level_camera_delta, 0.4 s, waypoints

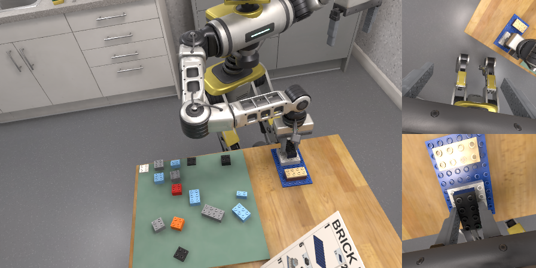R 200 760 630, 0 100 0, -100 0 -8, 30. L 354 437 744, 0 100 0, -92 0 -40, 110. Base. Camera 823, -9 72 69, 99 13 0

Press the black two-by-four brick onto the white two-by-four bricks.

R500502500500500500470 L500500500500499500500 B500500500
